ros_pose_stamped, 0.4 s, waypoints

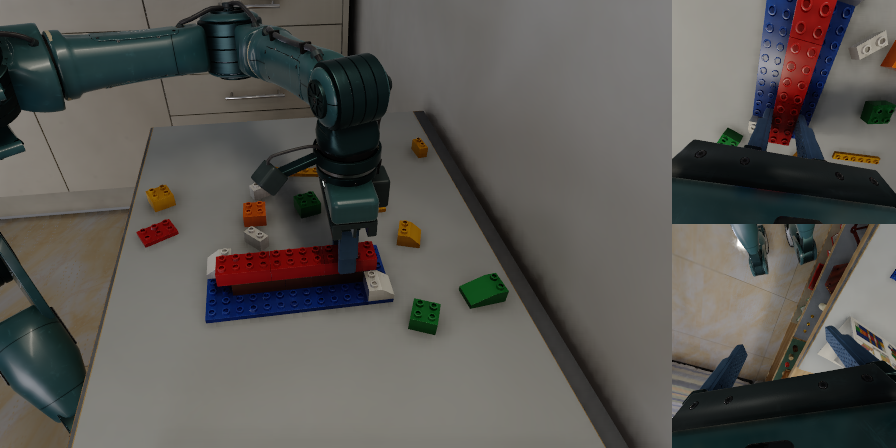R 351 -34 285, 0 0 -100, 0 100 0, 110. L 400 476 55, 1 0 -100, -83 56 0, 30. Base. Camera 691 183 463, -54 52 -66, 68 73 2
right_pose: {position: {x: 0.3506, y: -0.0342, z: 0.2851}, orientation: {x: 0.000, y: 1.000, z: 0.001, w: 0.000}}
right_gripper: {position: 0.1100}
left_pose: {position: {x: 0.3996, y: 0.4762, z: 0.0553}, orientation: {x: -0.471, y: 0.882, z: 0.000, w: 0.003}}
left_gripper: {position: 0.0304}
base: {forward: 0.0000, left: 0.0000, turn_left: 0.000}

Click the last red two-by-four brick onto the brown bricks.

right_pose: {position: {x: 0.3509, y: -0.0339, z: 0.2854}, orientation: {x: 0.000, y: 1.000, z: 0.000, w: 0.000}}
left_pose: {position: {x: 0.3996, y: 0.4762, z: 0.0593}, orientation: {x: -0.470, y: 0.883, z: 0.000, w: 0.001}}
left_gripper: {position: 0.0214}
base: {forward: 0.0000, left: -0.0001, turn_left: 0.000}
